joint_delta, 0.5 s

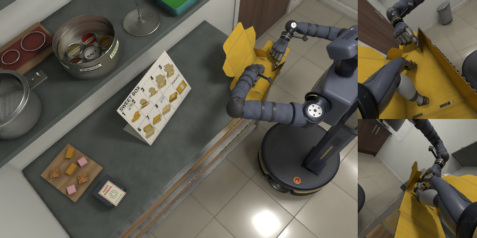R joints 18 50 -24 109 115 -71 -75, 401 -147 828, 2 50 -86, -15 86 49, 0, tips 33 78 95, 29 109 122, 6 40 64, -10 38 59, -22 38 54. L joints 101 36 -116 116 95 -30 -10, 423 18 835, 1 -2 -100, -11 99 -2, 96, tips 15 9 122, 21 -105 125, 4 -107 125, -12 -106 122, -28 -104 102. Torso joints 599. Base. Camera 43 1029 2392, 34 -31 -89, -79 -61 -9

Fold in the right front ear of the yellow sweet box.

R507497507475512487487500t499500499i500502499m500500500r500500500l500500500 L498491495492500493502500t501499500i500498500m499499501r500500500l500500500 B500500500
